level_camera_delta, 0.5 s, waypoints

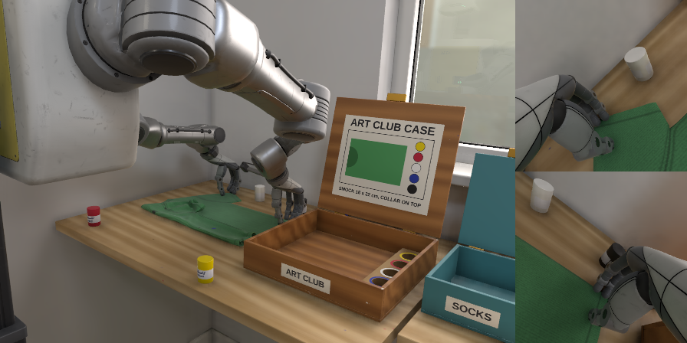R 90 453 1237, 0 100 0, 65 0 76, 26, tips 15 30 134, 25 72 135, 6 72 136, -11 72 132. L -95 453 1502, 1 100 0, -79 1 -61, 26, tips 15 -29 135, 25 -72 135, 7 -72 135, -11 -72 131. Base. Camera 471, 1 25 97, 100 -2 0

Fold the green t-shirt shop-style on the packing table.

R501501500500500500484t502507500i500491500m500489500r500489500 L500502500500500500483t502490500i500509500m500509500r500509500
